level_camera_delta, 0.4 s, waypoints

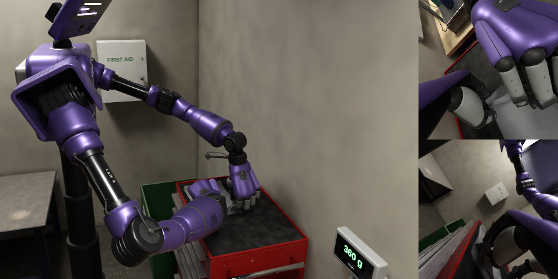R -21 942 1516, 10 79 61, -47 -50 73, 23, tips 26 57 217, 37 106 219, 7 107 220, -22 107 213, -48 110 191. L 145 943 1562, -6 86 51, -38 -49 78, 24, tips 26 -57 218, 37 -107 220, 7 -107 219, -22 -107 213, -48 -110 191. Camera 1049, 1 36 93, 100 -1 0

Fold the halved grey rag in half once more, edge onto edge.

R505497488493501502499t500500500i500499500m500500499r500500500l500500500 L504497488494500498499t500500500i500500500m500501500r500500500l500501500
